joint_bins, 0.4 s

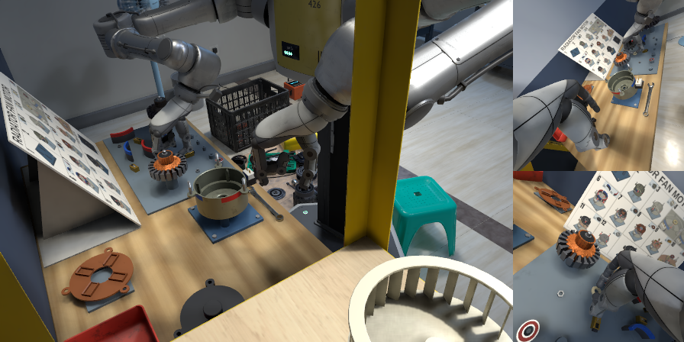R joints 72 44 -68 123 -134 102 -78, 515 -85 23, 0 0 -100, 97 -26 0, 4, tips 17 36 122, 18 65 124, 7 47 72, -11 45 63. L joints 111 93 -123 105 -43 40 131, 550 321 166, 0 0 -100, -58 82 0, 31, tips 13 -18 134, 16 -83 135, 7 -47 80, -11 -44 71. Torso joints 659. Base. Camera 930 704 553, -53 -63 -56, -72 69 -8

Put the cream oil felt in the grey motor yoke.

144 130 121 129 142 126 136 0 128 128 128 128 128 128 128 128 128 128 128 128 128 128 128 128 128 128 128 75 128 128 128 128 128 128 128 128 128 128 128 128 127 128 128 128
